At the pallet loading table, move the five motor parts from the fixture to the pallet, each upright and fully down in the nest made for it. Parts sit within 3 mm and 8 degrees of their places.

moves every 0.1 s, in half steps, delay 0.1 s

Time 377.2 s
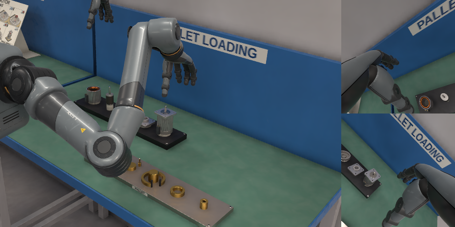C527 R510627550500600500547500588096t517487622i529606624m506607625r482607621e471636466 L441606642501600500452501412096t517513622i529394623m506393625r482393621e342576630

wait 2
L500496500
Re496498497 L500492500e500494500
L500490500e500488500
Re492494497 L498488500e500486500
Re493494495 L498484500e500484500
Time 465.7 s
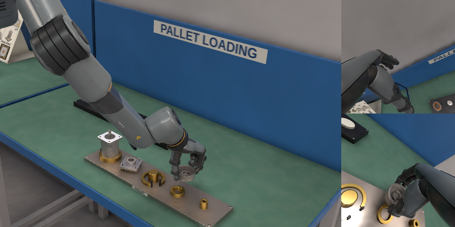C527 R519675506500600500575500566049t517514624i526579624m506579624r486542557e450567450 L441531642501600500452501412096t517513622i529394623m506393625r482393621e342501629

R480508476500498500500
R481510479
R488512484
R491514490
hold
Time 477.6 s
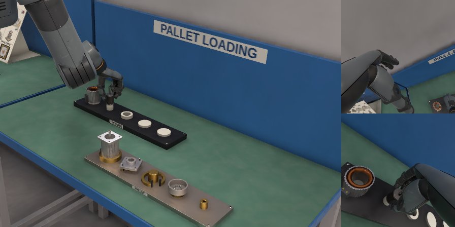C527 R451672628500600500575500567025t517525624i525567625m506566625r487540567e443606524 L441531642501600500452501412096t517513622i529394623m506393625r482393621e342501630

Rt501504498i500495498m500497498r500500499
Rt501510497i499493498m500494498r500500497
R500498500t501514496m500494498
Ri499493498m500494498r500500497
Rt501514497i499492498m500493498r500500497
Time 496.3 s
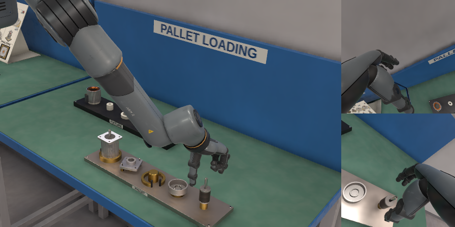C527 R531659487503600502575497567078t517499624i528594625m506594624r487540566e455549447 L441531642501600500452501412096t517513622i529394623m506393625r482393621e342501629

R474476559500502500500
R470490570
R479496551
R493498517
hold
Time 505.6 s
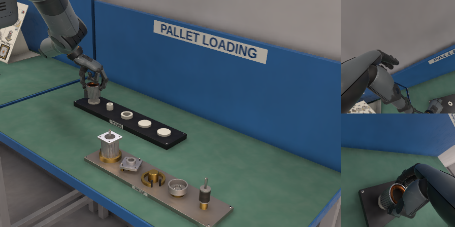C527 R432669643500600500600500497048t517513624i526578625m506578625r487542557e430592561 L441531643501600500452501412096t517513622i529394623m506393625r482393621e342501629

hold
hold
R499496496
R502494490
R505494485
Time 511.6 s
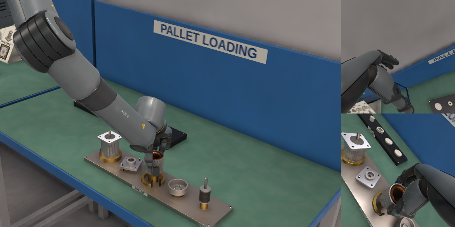C527 R497668514500600501529499596048t517513624i526578625m506578625r487542557e445564446 L441531642501600500452501412096t517513622i529394623m506393625r482393621e342501629

hold
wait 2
R500498500498500498500
R500502502
R497504504498500498500
R498506502498500498500
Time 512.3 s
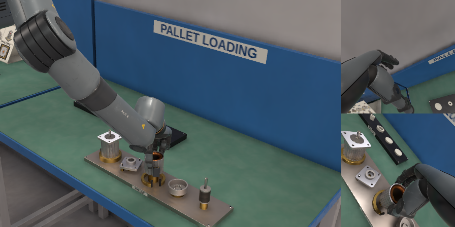C527 R497669515501600500529500596048t517513624i526578625m506578625r487542557e445564446 L441531642501600500452501412096t517513622i529394623m506393625r482393621e342501629

R500508502
R500508502
R498508500
R500496500
R500490502
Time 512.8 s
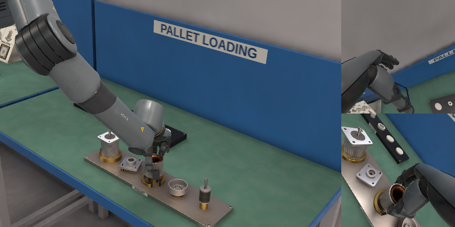C527 R497672515502600499529500596048t517513624i526577625m506578625r487542557e445566447 L441531642501600500452501412096t517513622i529394623m506393625r482393621e342501629

hold
hold
hold
hold
hold
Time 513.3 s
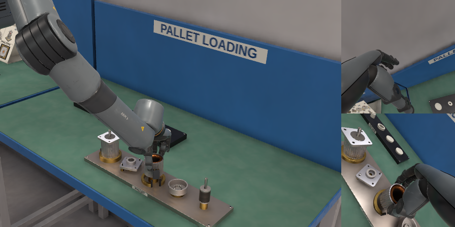C527 R497671515502600499529500596048t517513624i526577625m506578625r487542557e445565447 L441531642501600500452501412096t517513622i529394623m506393625r482393621e342501629

R498498498
R498500498500498500500
R500502498
R500502500
R498502500
R498502502
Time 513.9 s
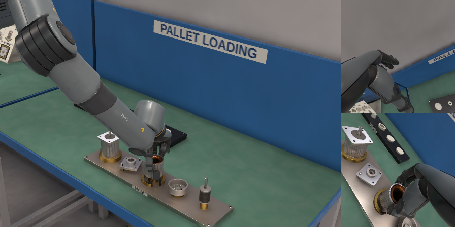C527 R497672515502600499528500596048t517513624i526577625m506578625r487542557e445566447 L441531642501600500452501412096t517513622i529394623m506393625r482393621e342501629

R500502502
R500502500
R498500500
R498502500
R500502500
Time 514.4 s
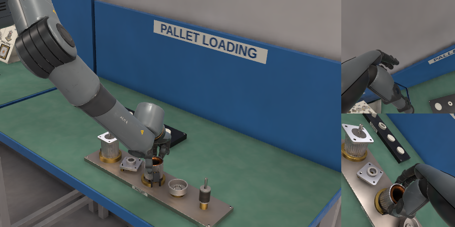C527 R497673515502600500528500596048t517513624i526577625m506578625r487542557e445567448 L441531642501600500452501412096t517513622i529394623m506393625r482393621e342501629

R500502500
R500502500
R498502500
R498502500
R500502500
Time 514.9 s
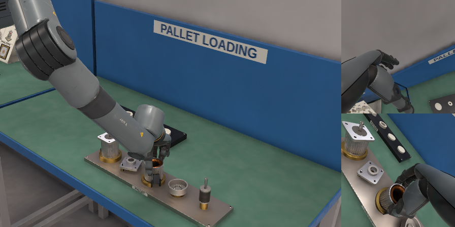C527 R497675515502600499528500596048t517513624i526577625m506578625r487542557e444569448 L441531642501600500452501412096t517513622i529394623m506393625r482393621e342501629

R500502500
R498502500t500520497i500492499r500501499
R498502500
R498502500
R498502500
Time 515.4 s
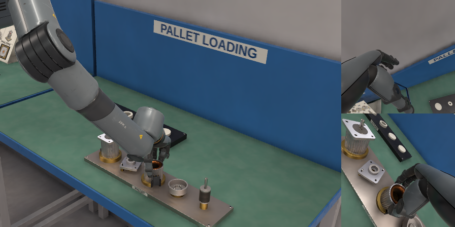C527 R497676515502600500528500596048t516513624i526577625m506578625r486543556e444570449 L441531642501600500452501412096t517513622i529394623m506393625r482393621e342501629

R500502500
R500502500
R500502500
Rt502519497i500491499
hold
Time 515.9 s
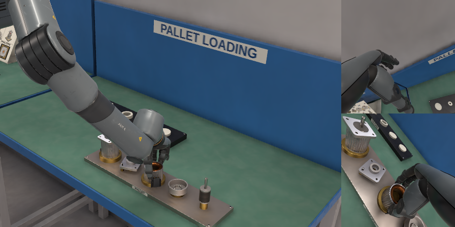C527 R497678515502600500528500596048t516513624i526577625m506578625r486543556e444571449 L441531642501600500452501412096t517513622i529394623m506393625r482393621e342501629

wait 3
R500500500
hold
R500502500
hold
hold
R500498500t503520497
hold
hold
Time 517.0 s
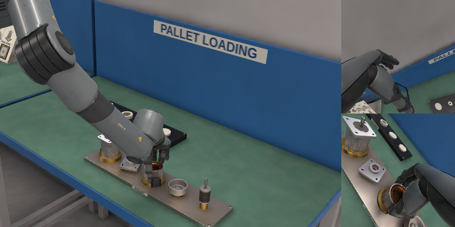C527 R497678515502600499528500596048t517513624i526577625m506578625r486543556e444571449 L441531642501600500452501412096t517513622i529394623m506393625r482393621e342501629

hold
R498496500
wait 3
Rt501519498i500492499
R500500500t501509499i500496499m500495499
Rt500499500i500501500m500500501
Rm500501500
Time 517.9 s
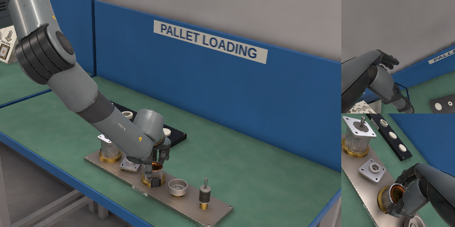C527 R497678515502600500528500596049t517513624i526578625m506578625r486543556e444571449 L441531642501600500452501412096t517513622i529394623m506393625r482393621e342501629

Rt500499500i500502500m500502500
Rt500498500i500502500m500502499
Rt500497500i500503500m500504500
Rt500492500i501509500m500509500r500498504
Rt500490500i501512500m500512500r500499505
Rt500492500r500499505
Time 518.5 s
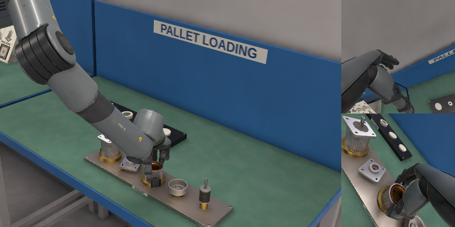C527 R497678515502600499528500596067t517504624i527588625m506588625r487542559e444571449 L441531642501600500452501412096t517513622i529394623m506393625r482393621e342501629

Rt500496500r500499506
hold
Rr500499504
hold
hold
R498494500r500500501
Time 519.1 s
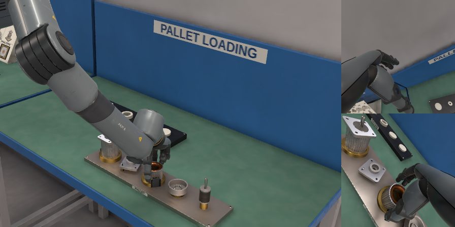C527 R497678514502600499528500596076t517500624i528592625m506593625r487540566e444571449 L441531642501600500452501412096t517513622i529394623m506393625r482393621e342501629

R498484500
R498470500
R498458500
R500442500
R500428500
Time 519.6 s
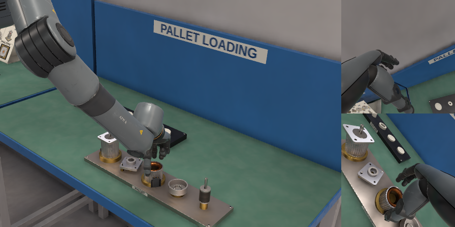C527 R497670514502600499528500596076t517500624i528592625m506593625r487540567e446563446 L441531642501600500452501412096t517513622i529394623m506393625r482393621e342501629

R500414502
R497410504
R497416506e488448484
R499432504e457498481
R503460496e460514485
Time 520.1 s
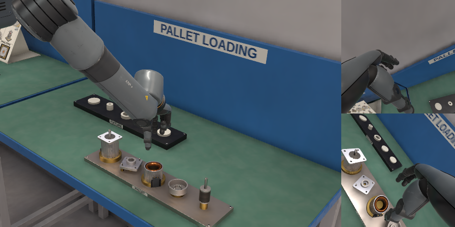C527 R497650515502600499528500596076t517500624i528592625m506593625r487540567e446547442 L441531642501600500452501412096t517513622i529394623m506393625r482393621e342501629

Re485508495
hold
hold
hold
hold
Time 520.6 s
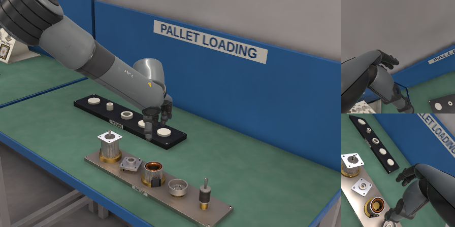C527 R497645515502600499528500596076t517500624i528593625m506593625r487540567e441549440 L441531642501600500452501412096t517513622i529394623m506393625r482393621e342501630

R498498502
hold
hold
hold
hold
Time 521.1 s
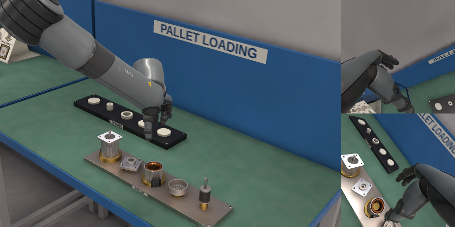C527 R497644515502600499528500596076t517500624i528593625m506593625r487540567e442549440 L441531642501600500452501412096t517513622i529394623m506393625r482393621e342501630

hold
R500500500
hold
hold
hold
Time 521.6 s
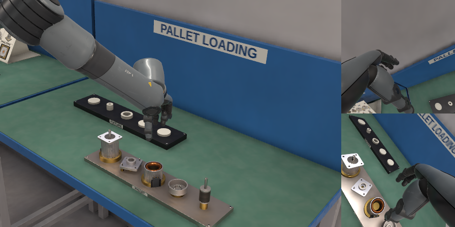C527 R497644515502600499528500596076t517500624i528593625m506593625r487540567e442549440 L441531642501600500452501412096t517513622i529394623m506393625r482393621e342501630

hold
hold
hold
hold
hold
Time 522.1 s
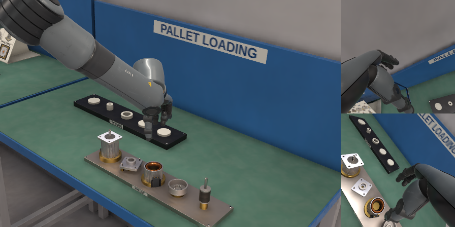C527 R497644515502600499528500596076t517500624i528593625m506593625r487540567e442549440 L441531642501600500452501412096t517513622i529394623m506393625r482393621e342501630

done
